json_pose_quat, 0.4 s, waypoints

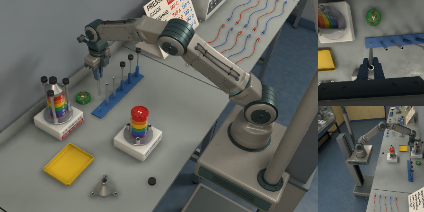R 705 87 223, 1 0 -100, 1 -100 0, 11. Base. Camera -51 996 1249, 32 -63 -71, -85 -52 8
{"arm": {"position": [0.705, 0.087, 0.223], "rotation": [0.002, 1.000, 0.005, 0.004], "gripper": 0.011}, "base": [0.000, 0.000, 0.000]}

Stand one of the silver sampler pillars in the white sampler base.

{"arm": {"position": [0.553, 0.133, 0.218], "rotation": [0.000, 1.000, 0.005, -0.001], "gripper": 0.000}}
